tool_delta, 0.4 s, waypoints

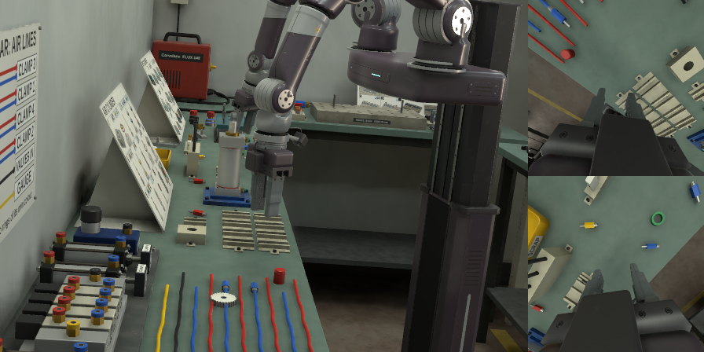R -33 435 2477, -20 97 16, 63 0 78, 50. L 40 432 1597, 0 100 0, -57 0 82, 39. Base. Camera 543, 2 22 97, 100 -9 0

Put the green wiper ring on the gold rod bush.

R586618576493500524498 L500501500 B500500500
